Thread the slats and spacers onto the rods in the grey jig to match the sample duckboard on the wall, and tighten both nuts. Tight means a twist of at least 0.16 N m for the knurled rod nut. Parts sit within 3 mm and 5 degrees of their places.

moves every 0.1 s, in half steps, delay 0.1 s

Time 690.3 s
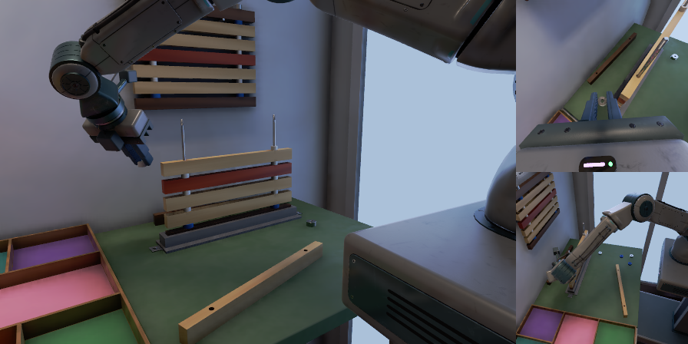C512 R442526428525575562593500462016e509450378

R545418495502538499500
R543424494499536498500
R542432497499534498500
R536450505500526500500
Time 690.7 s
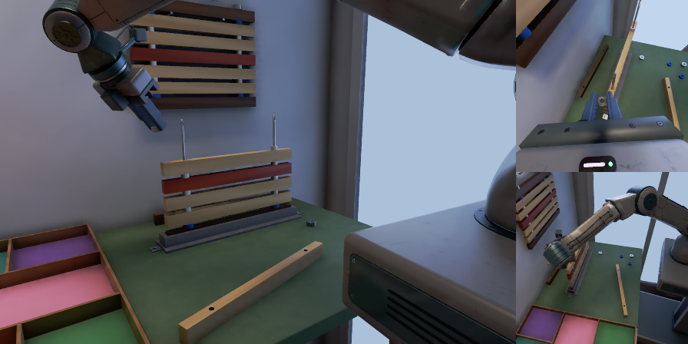C512 R452509426541574553579500439016e511446377

R528474513500514500500
R520490514
hold
hold
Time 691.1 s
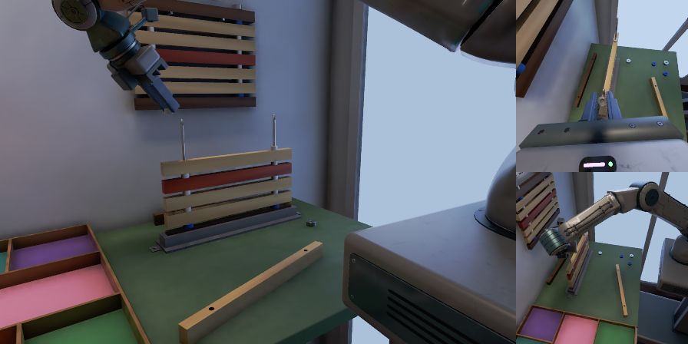C512 R456506429544575550575500434016e513443379

hold
hold
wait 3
R507500508
R514502514
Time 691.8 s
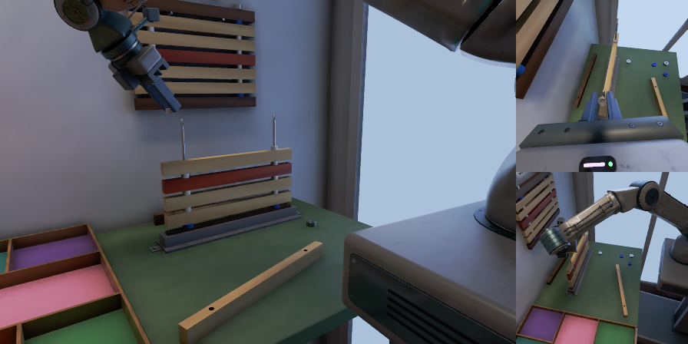C512 R456506429544574550575500434016e514443379

R517504517
R517504515
R513504512
R509504507
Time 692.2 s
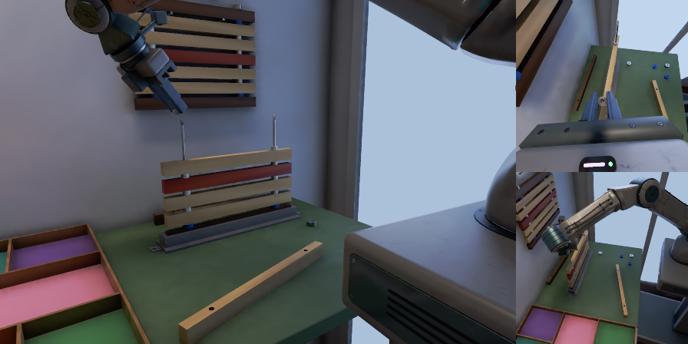C512 R460507432544574550575500434016e516441380

R503504503
hold
hold
hold
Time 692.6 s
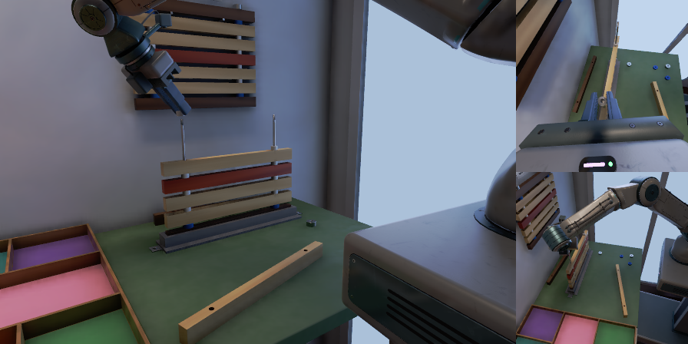C512 R460507433544574550575500434016e516441381

R502504499
R502508499
R500508500
R500508500
R500508500
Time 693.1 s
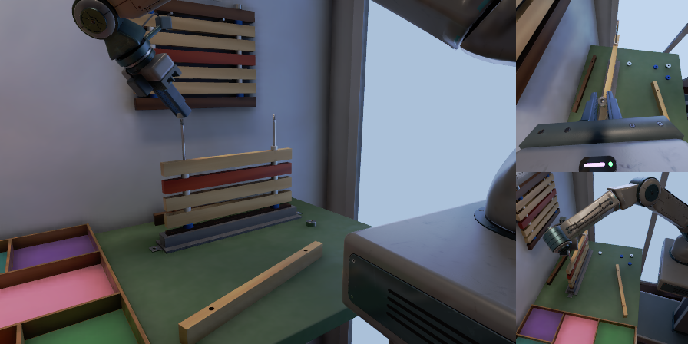C512 R460509433544574550575500434016e516442381

R500510500
hold
hold
hold
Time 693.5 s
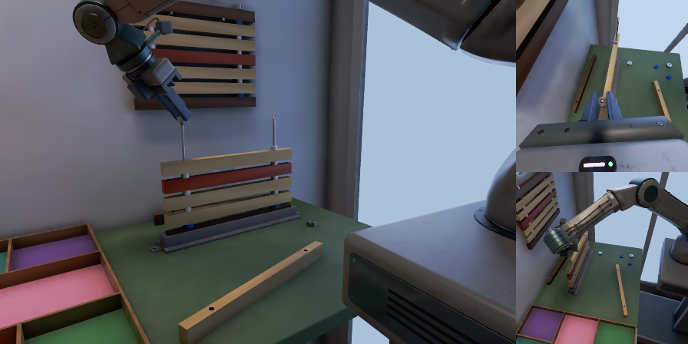C512 R460510433544574550575500434016e516442381

hold
hold
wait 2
R500516500
R498536501
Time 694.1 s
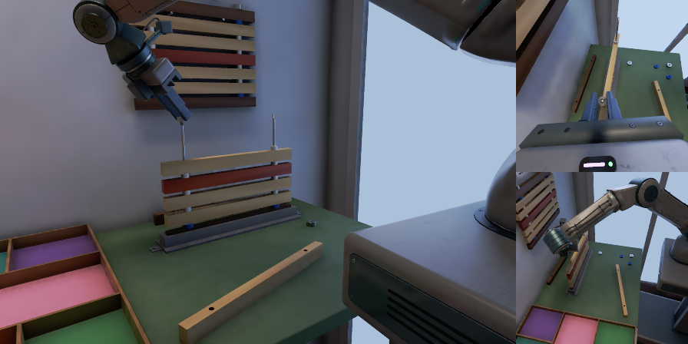C512 R461511433544574550575500434016e516443381

R500558500
R502572499
R502566499
R500552500
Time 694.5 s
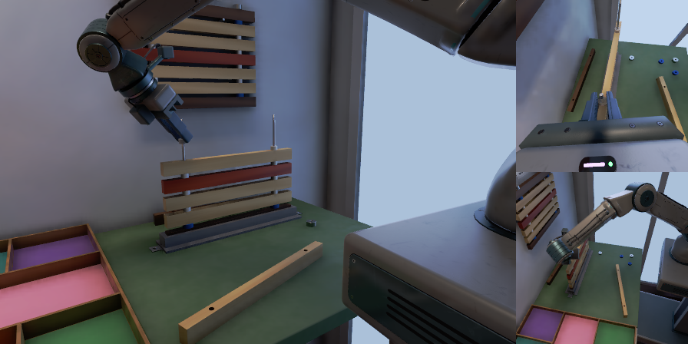C512 R461525433544574550575500434016e513447383

R500538500
R500524500
R501512502
hold
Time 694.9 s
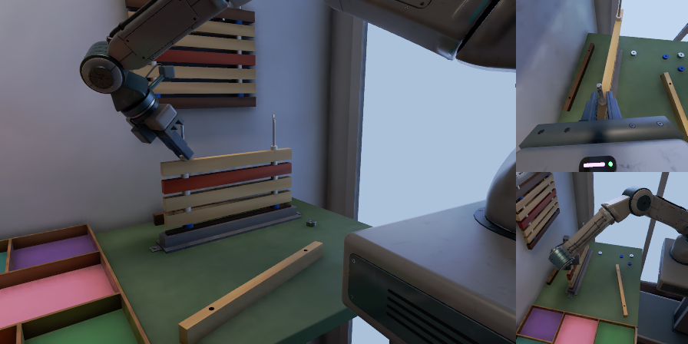C512 R460531433544574550575500434016e512450383

hold
R500500500500502500522
hold
R500500500500500500500
